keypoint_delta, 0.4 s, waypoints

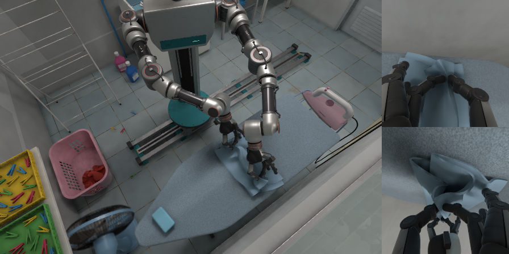R 147 966 413, 27 78 -57, 72 22 65, 0, tips 0 -16 144, 23 78 145, 0 1 139, -23 78 145. L 248 965 255, 17 72 -67, -86 -22 -45, 1, tips 0 12 143, 23 -78 145, 0 -6 141, -23 -80 144. Base. Camera 1913, -6 88 47, 100 7 0

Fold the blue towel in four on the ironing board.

R500494505499500500499500500t500529484i500500500m500473483r500501500 L502495501504501503496499498t500473485i500500499m500531479r500502500 B500500500
